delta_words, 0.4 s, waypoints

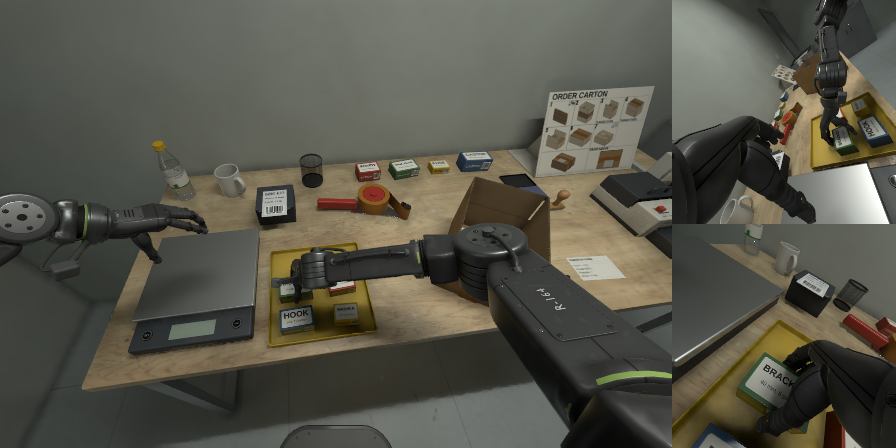R -104 625 332, -23 96 -18, -19 14 97, 67, tips 13 -1 105, 17 79 105, 3 79 105, -11 80 102, -23 80 90. L -299 408 307, 21 97 15, -79 26 -56, 81, tips 13 10 103, 18 -89 104, 3 -90 105, -10 -90 102, -23 -88 86. Base. Head 0 49. Camera 1540, 0 75 66, 100 0 0

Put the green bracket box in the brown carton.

R right 1 down 2 near 1 open 1t500499500i500500500m500500500r500500500l500500500 L right 0t500500500i500500500m500500500r500501501l500500500 B500500500 E500500
